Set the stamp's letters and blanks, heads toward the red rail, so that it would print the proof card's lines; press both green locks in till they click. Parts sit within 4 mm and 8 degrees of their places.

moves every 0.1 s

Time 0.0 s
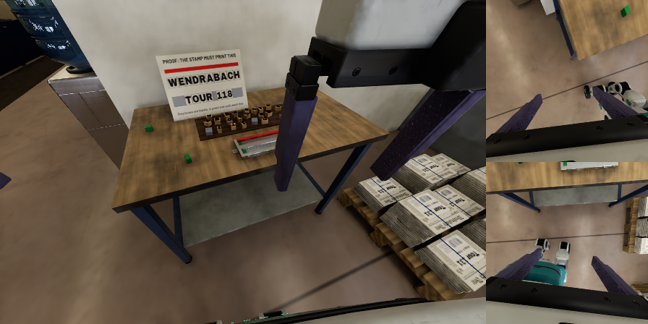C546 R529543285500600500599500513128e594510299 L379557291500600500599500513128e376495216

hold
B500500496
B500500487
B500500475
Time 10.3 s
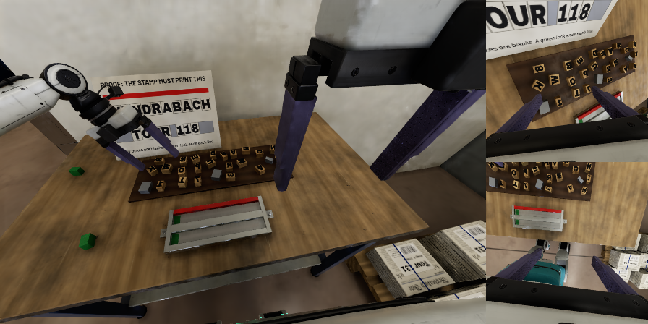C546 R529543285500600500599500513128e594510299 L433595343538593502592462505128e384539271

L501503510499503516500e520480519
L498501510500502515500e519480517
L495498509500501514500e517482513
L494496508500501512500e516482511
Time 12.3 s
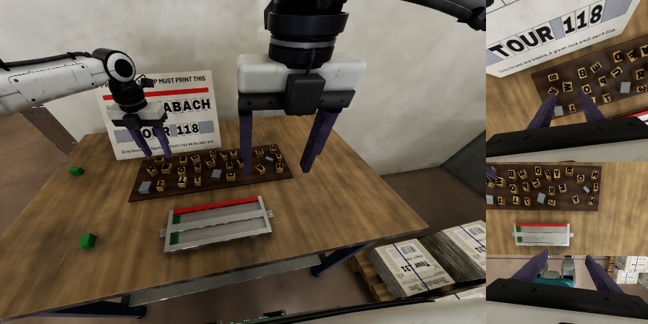C546 R513558303501600499600499505084e588505300 L429595351500600500600500501045e398525282

R466534537501505501460e471515517 L500507500
R466536537501505501461e470515515 L500507500
R466537537501505501500 L500508500
R466538537501504501500 L500508500
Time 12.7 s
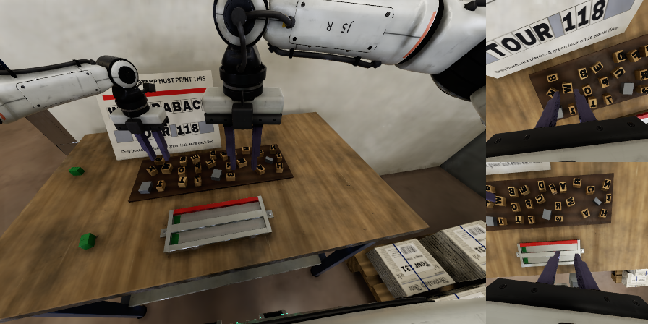C546 R498574319501600499600499497037e573512307 L429598350500600500600500501035e398527282

R466540537501504501500 L500508500
R465541537502505501500 L500507500501500499500
R466542536502505501500 L500506500
R468541534501504501500 L500504500500500500500
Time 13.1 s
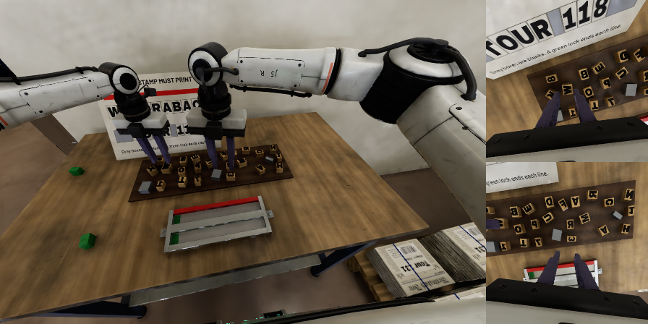C546 R484592335501600499600499490037e556522310 L429601350500600500600500501035e397528282

R471537531501504501500 L500503501
R479527522501504501500 L500502500
R488515512
R494506506
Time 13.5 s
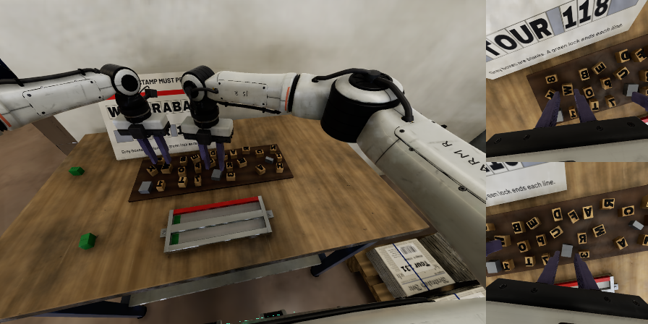C546 R476602343500600499599499486037e543530309 L429602350500600500600500501035e397529282

L501500500
hold
R500500500
R500501500 L500501501
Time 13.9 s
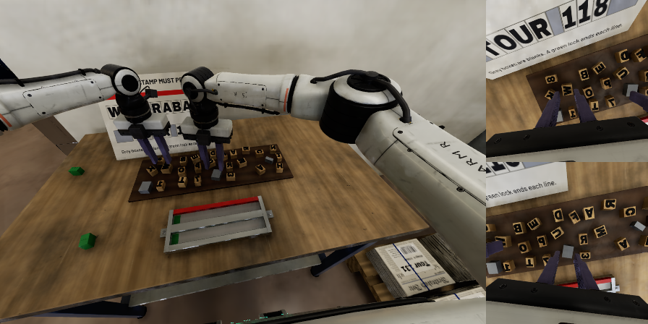C546 R476602343500600500599500486037e542530309 L429602351500600500600500501035e397529282

R501504501501501500500 L501504503
R502508502 L501508505500501500500
R502510501 L501511503
R500512500 L500512501
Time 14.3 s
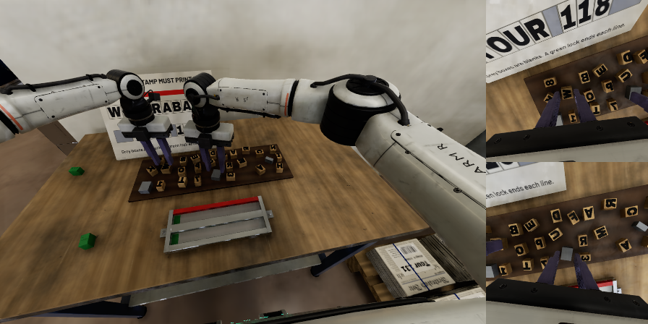C546 R476606344500600501599500486037e543532310 L429606352500600500600500500035e399530283

R499514500 L500514500
R500515500 L500514500
R500512500 L500511500
R500507500500500500486 L500508500500500500487
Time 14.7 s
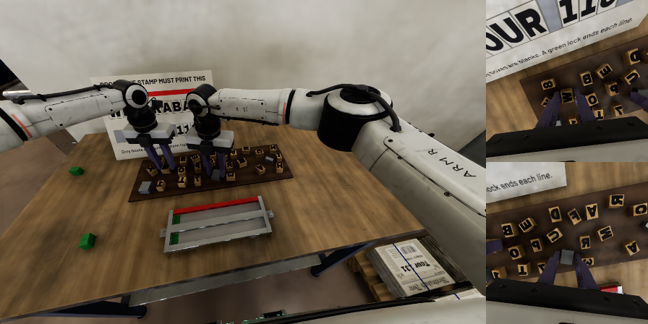C546 R476611344500600500599500486037e543535310 L429611352500600500600500500035e399533284

R500503500
hold
hold
R500500500 L500500500
hold
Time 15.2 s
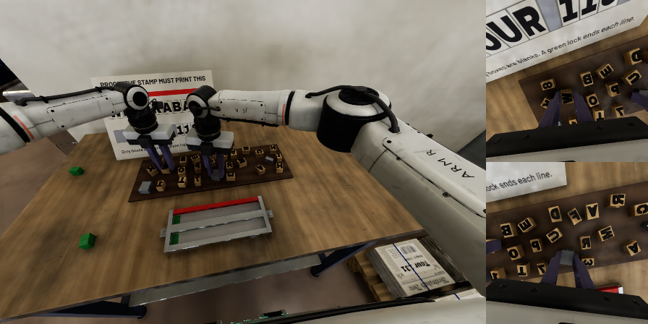C546 R476612344500600500599500486029e543535310 L429612352500600500600500500029e399534284

R500498500 L500498500
R500489500 L500489500e500490499
R501479499 L501479499e499486498
R506477496500504500500 L506476497500504500500
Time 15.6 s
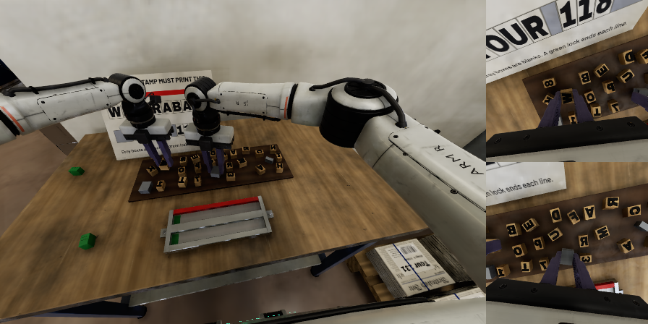C546 R477606344500600501599500485029e543533310 L430606352500600501600500499029e399531284

R513480493500509500500 L514480493500510500500
R528486486500515500500 L529486486500517501500
R542490479499520500500 L543492479499523501500
R551493475499523500500e557487499 L553494474499526500500
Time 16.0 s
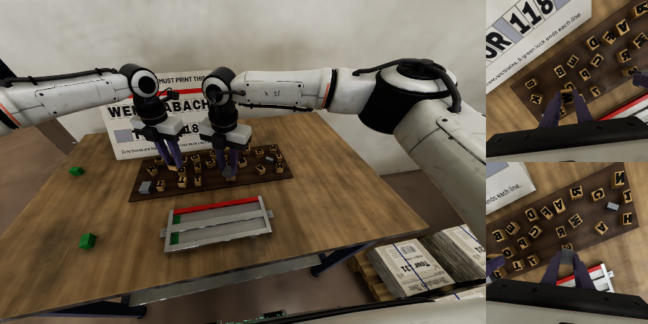C546 R491600337500600501592501460029e559527311 L445601345499600500596501471029e400527284

R554494473499524500500e558487494 L557494473500526499500
R555495471498524500500e558490489 L557496472500526499500
R556497471498524500500 L557498472499527500500
R556499471498524499500 L558500472499527500500e528496512
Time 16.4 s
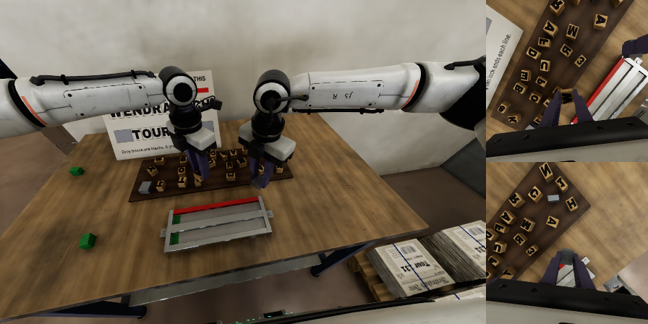C546 R515598324499600501571502430029e585523306 L470599332499600500576501435029e408526288

R555501471499524499500 L557502472500526500500e531497512
R555503471499524499500 L557503472500526499500e534500512
R555504472499524499500 L557505472499527499500e537503511
R553505474498524499500 L554508473500526500500e538505509
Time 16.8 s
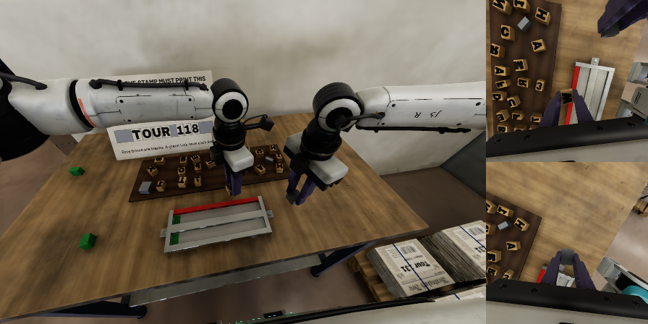C546 R539599312500600501541501409029e609523293 L496601320500600500543500410029e424525293

R547506476499523500500 L548510476500525500500e537507507
R533504483499517500500 L534508484500519499500e526506504
R519503490499511499500 L519505491500512499500e515504502
R508501496499506499500 L507503497e506503501
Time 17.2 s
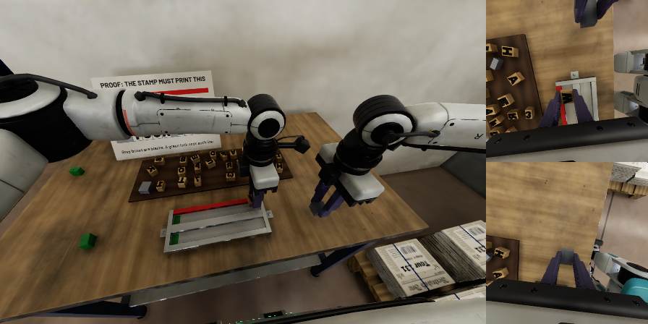C546 R552601306500600500519500402029e622527280 L509604313500600500519500402029e436528296

L502501499500501499500e501500500
L500500500
L499499500500500500500
L499500500
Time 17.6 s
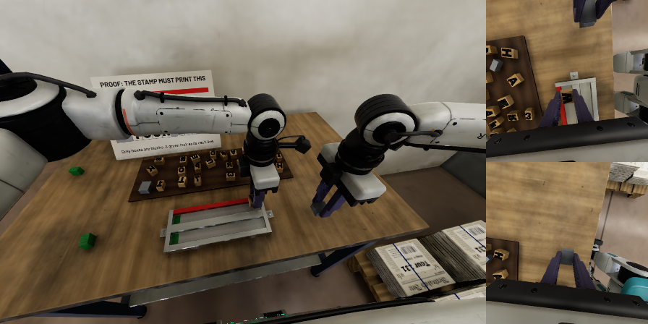C546 R552601305500600500519500402029e623527280 L509604313500600500519500402029e436527295

L500506500
L500512500499500500500
L500513500
L500511501
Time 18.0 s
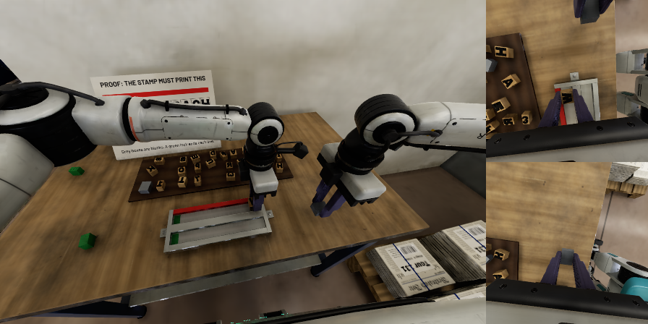C546 R552601305500600500519500402029e623527280 L509608313500600499519499402029e436530296

L501509501
L502506500
L502503500
L502501500500500500514
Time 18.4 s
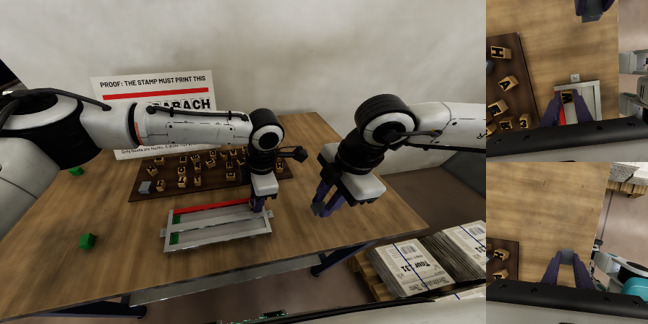C546 R552601305500600500519500402029e623527280 L510611314500600500519500402029e437531296

L501501500500500500508
L500500500
hold
L500498500
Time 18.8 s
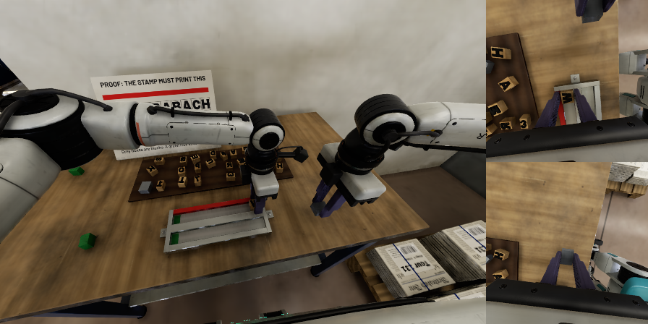C546 R552601305500600500519500402029e623527280 L510611314500600500519500402037e438532296

L500490500
L499481501500501500500
L495479505500505500500
R499500500 L488482511500509500503
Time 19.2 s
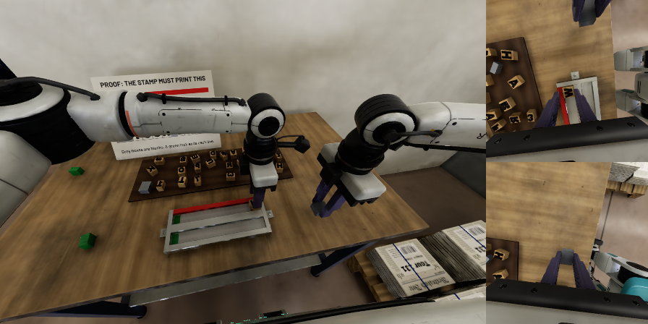C546 R552601306500600500519500402029e622527280 L508603315500600500513500401037e436529296

R494499499 L475487522500516500500
R485498498 L463491533500523500500e476497497
R469497497 L456494540500526500495e474500496
R455497495 L452495543500527500500e477501496
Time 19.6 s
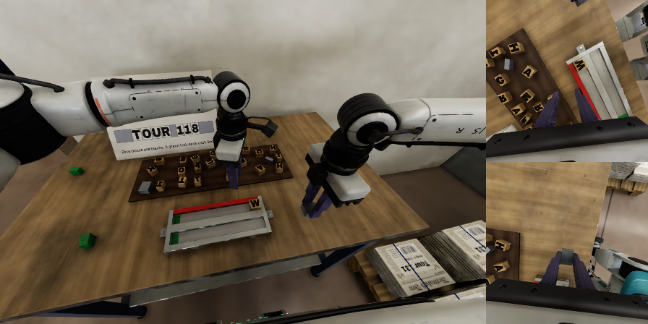C546 R542600304500600500519500402029e617525286 L491599330501600499479499402040e427528294

R446499494 L450498544500528500500
R443502493 L451500544501528500505
R445506492 L451502544502527501500
R450510493e449500525 L452505543502527501500
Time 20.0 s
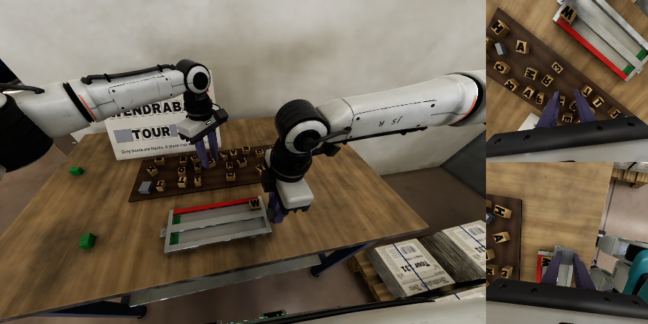C546 R518602301501600500519500402029e594522302 L469600350500600499441500419035e420530293

R465510496e464500515 L455510541501527500500
R480507498 L460514538501526500500
R492503499 L472513527501520501500
L485509516502513501500
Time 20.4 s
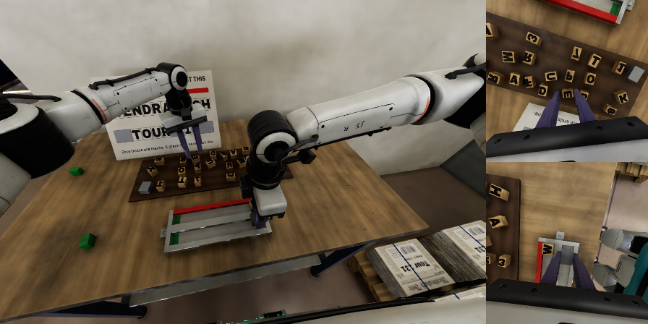C546 R510604300500600500519500402029e583522307 L454605363501600499418500443035e424535294

L494505507502507501500
hold
hold
hold
hold
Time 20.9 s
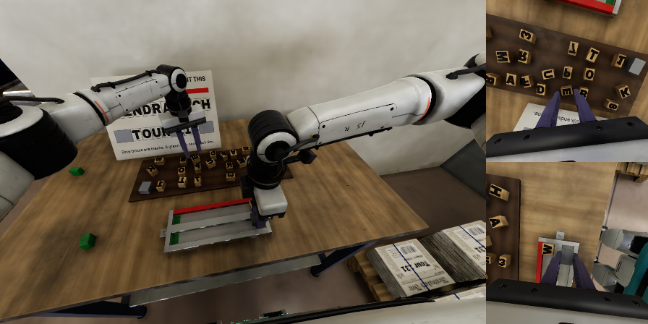C546 R510604300500600500519500402029e584522307 L453606364500600500415500447035e424536294

hold
R500506500 L501502500
R501512500499501500500 L501505500
R501513500 L501507500499499499500
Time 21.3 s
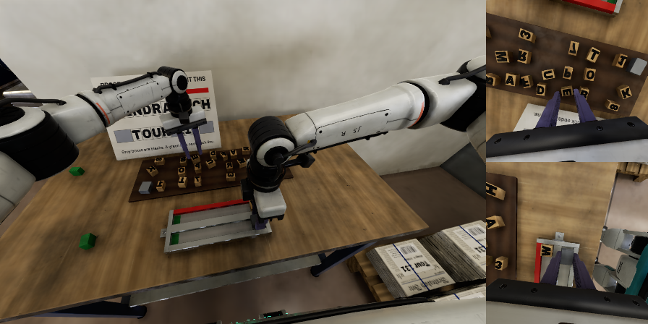C546 R510608300500600499518499402029e584524307 L453607364500600500416500446035e425536294

R500511501 L500507500
R500509500 L500508499
R501506500 L500509500
R502503501 L500508500
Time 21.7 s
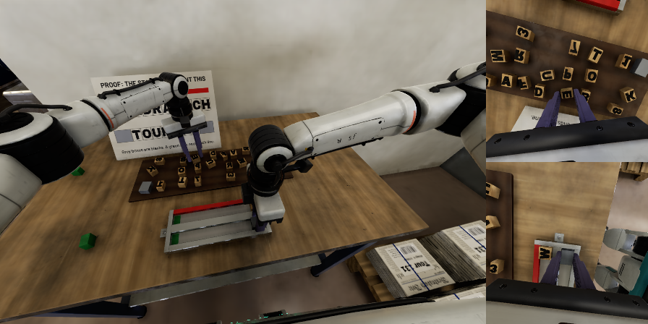C546 R510611300500600499518499402029e583526308 L453611364501600500416500446035e425538295

R502501501500500500514 L501506500500500500487
R502501500501500500507 L500503500
hold
hold
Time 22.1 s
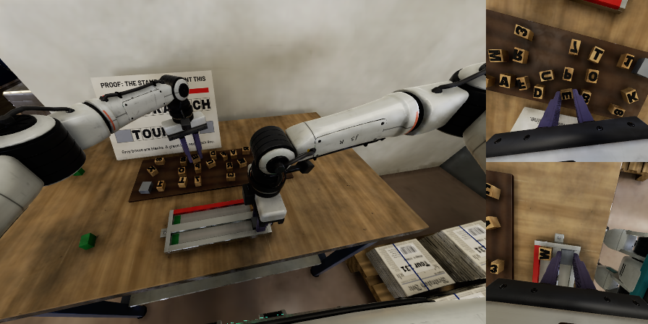C546 R511611300500600500518500402034e584526307 L453612364501600500416500446029e425539295

hold
hold
R499498500 L500498500
R499490500 L500489500500500500504
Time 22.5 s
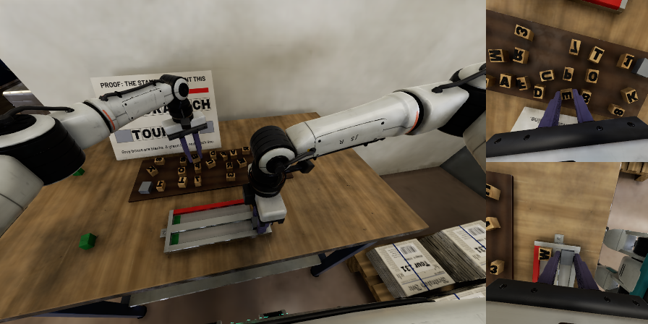C546 R511611300500600500518500402036e584526307 L453612364501600499416500446029e425539295

R501481501 L501479499
R505479507500501500500 L503477496500496500500e496484498
R510482515 L508481490500492501500
R519487530499503500500 L518487481500486500500
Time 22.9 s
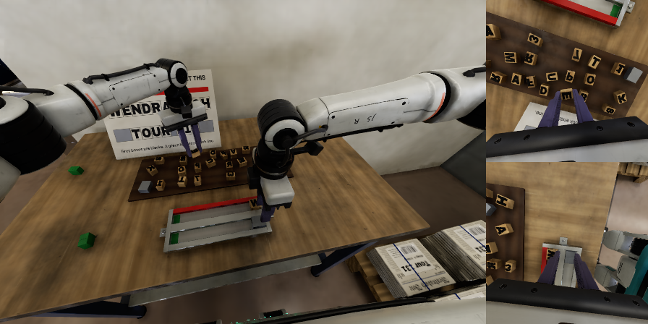C546 R514601305499600500517500401036e588522305 L456601361500600500421500439029e423532294

R526491544500505500500e523497490 L527491472500480500500
R529494553500505499500e519500492 L531494465499478500500
R528495557500505499500e512502495 L533495462499477500500
R524497557501505500500e504501498 L534497462499477499500
